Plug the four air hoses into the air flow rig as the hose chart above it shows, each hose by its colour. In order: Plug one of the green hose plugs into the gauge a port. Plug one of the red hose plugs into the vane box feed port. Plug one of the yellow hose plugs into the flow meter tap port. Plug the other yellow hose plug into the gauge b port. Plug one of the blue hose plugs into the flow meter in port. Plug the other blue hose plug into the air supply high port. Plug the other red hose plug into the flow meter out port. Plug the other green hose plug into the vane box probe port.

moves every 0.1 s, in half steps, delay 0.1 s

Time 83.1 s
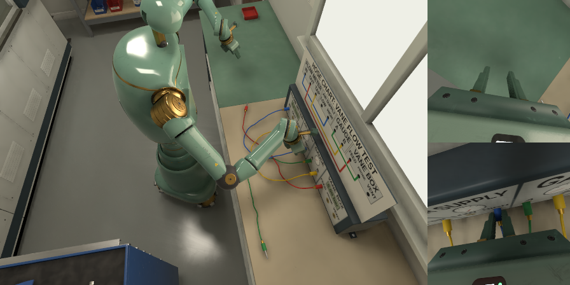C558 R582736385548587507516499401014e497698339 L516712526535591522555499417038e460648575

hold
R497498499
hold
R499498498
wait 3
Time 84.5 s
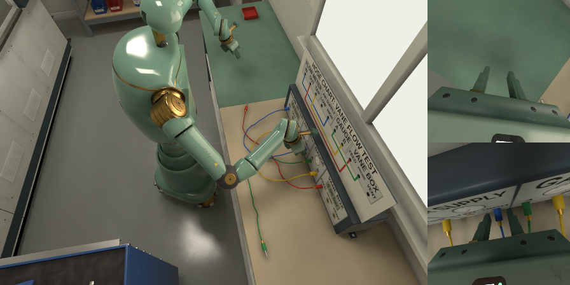C558 R582735385548587507516499401038e497698339 L516712526536591522555499416038e460648575

hold
R495496503
R482478508
R467462514500498500500
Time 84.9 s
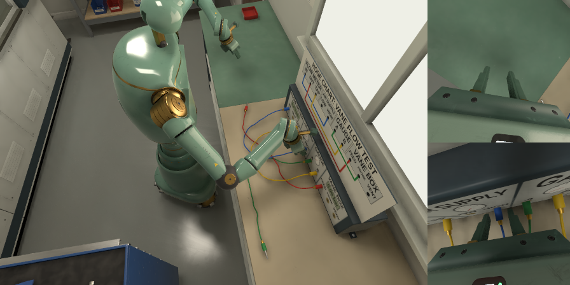C558 R580734385548587507516499401038e497698338 L516712526536591522555499416038e460648575

R451458532500488500500
R443462550500478500500
R437472563499470503500
R435480571499466503500
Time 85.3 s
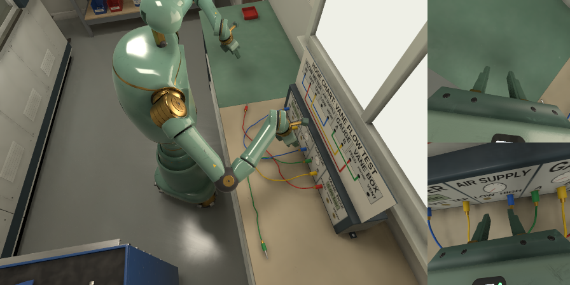C558 R569726395547587514530499405038e496696336 L516712526536591522555499416038e460648575

R431486578500466500500
R429492581500466500500
R430498583501466502500
R432500587501466502500
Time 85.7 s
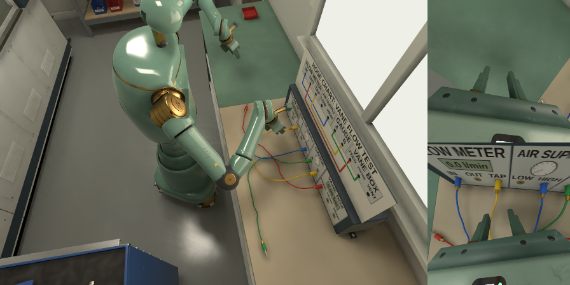C558 R557724410543587523550498413038e497697338 L516712526536591522555499416038e460648575

R432502587501466502500
R432506587501468502500
R433510586500468500500e511528549
R433512586500466500500e508530555
